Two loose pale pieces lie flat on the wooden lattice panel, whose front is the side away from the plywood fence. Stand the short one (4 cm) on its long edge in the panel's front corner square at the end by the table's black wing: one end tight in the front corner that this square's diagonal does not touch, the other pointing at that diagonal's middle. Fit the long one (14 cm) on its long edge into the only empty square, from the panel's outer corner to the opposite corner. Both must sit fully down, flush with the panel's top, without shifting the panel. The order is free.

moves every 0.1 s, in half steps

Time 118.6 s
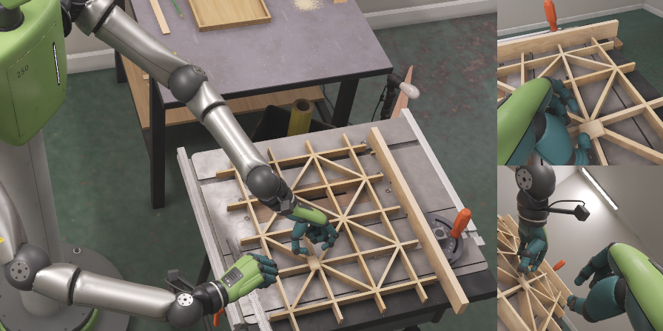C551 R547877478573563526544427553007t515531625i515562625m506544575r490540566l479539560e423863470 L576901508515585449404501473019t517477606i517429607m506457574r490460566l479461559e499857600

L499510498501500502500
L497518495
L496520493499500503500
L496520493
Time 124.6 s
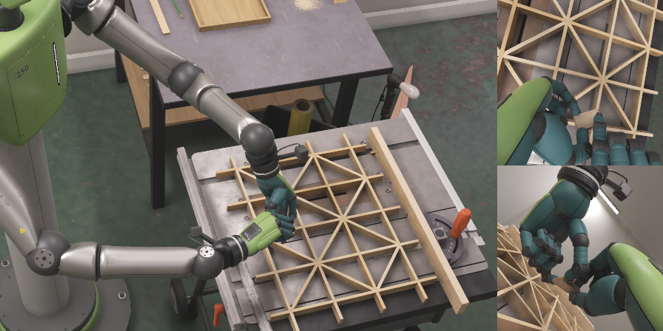C551 R559880509575561526542426552000t515539625i516556625m506544573r490540564l479539558e431869482 L555884513498557418443432454010t517471606i518436608m506455563r490458556l478459551e498866611

Rm500500497r500500497
Ri502489496m500500497r500500497l501500497
Rm500500497
Rm500500497r500500497l501501498
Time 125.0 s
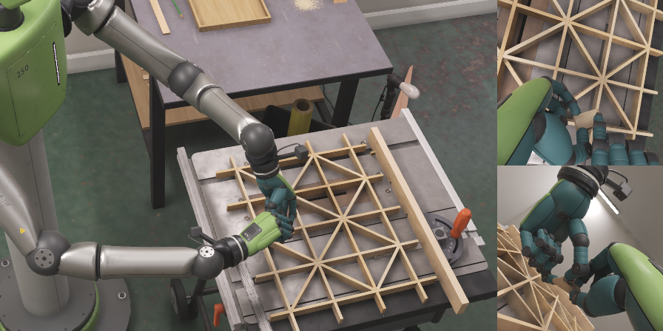C551 R559880509575561526542426552000t515539624i516556625m506544569r491540561l479539555e431869482 L555884513498557418443432454010t517471606i518436608m506455563r490458556l478459551e498866611

Ri502488496m500500497l500500498
Rm500500497r499500497l500500498 Lt500498499i500503499
Lt500500501i500501500
Rm500500497r500501498l500501498 Lt500501500i500499500
